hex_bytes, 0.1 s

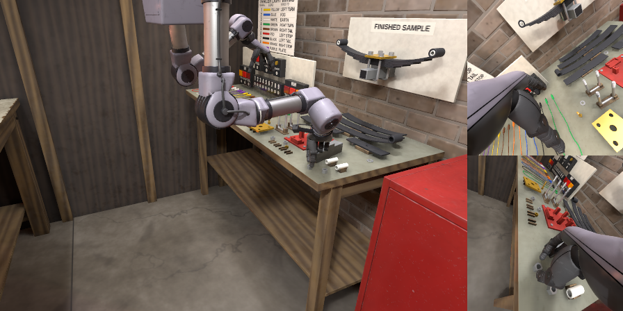R 263 464 970, 0 100 0, 16 0 99, 10, tips 14 29 124, 22 64 125, 5 44 63, -12 42 56, -28 39 51. L 124 238 1467, 0 100 0, -91 0 -41, 96, tips 15 12 123, 26 -105 124, 5 -106 125, -16 -106 122, -40 -102 103. Base. Camera 1353, 0 41 91, 100 1 0

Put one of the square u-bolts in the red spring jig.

80A80A6E5800800800E1180E7F57FE8008008008007FF8118007F88238017FE810800800800800800800000800800800800800800800800800800800800800800800800800800
